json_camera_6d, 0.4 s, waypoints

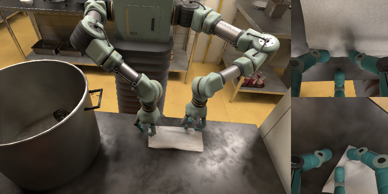R 11 148 821, -2 72 70, 100 6 -3, 29, tips 0 -23 146, 20 11 147, -19 11 146. L 214 131 845, -3 72 69, -92 25 -30, 36, tips 0 26 147, 23 -13 147, -22 -13 147. Camera 693, 3 -72 -70
{"right": {"position": [0.011, 0.148, 0.821], "rotation": [0.062, -0.695, 0.716, 0.998, 0.058, -0.029], "gripper": 0.029, "thumb": [0.000, -0.023, 0.146], "index": [0.020, 0.011, 0.147], "middle": [-0.019, 0.011, 0.146]}, "left": {"position": [0.214, 0.131, 0.845], "rotation": [0.387, 0.649, -0.655, -0.922, 0.249, -0.298], "gripper": 0.036, "thumb": [0.000, 0.026, 0.147], "index": [0.023, -0.013, 0.147], "middle": [-0.022, -0.013, 0.147]}}

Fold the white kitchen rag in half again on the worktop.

{"right": {"position": [0.010, 0.150, 0.824], "rotation": [0.065, -0.697, 0.714, 0.998, 0.064, -0.028], "gripper": 0.030, "thumb": [0.000, -0.021, 0.146], "index": [0.020, 0.011, 0.147], "middle": [-0.019, 0.011, 0.147]}, "left": {"position": [0.214, 0.134, 0.847], "rotation": [0.388, 0.650, -0.654, -0.921, 0.250, -0.298], "gripper": 0.033, "thumb": [0.000, 0.024, 0.146], "index": [0.020, -0.011, 0.146], "middle": [-0.020, -0.012, 0.147]}}
